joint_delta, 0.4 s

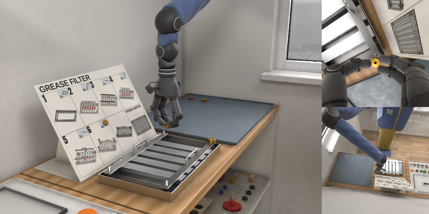R joints 103 19 -127 104 -56 4 -163, 720 -54 68, 0 0 -100, 90 -43 0, 15, tips 0 -21 159, 15 16 160, -15 17 161. Torso joints 844. Base. Camera 56 973 488, 54 -80 -28, -83 -56 -1

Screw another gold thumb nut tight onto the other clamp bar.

R498492501491502503500486t500507496i500496498m500493496 T501 B500500500
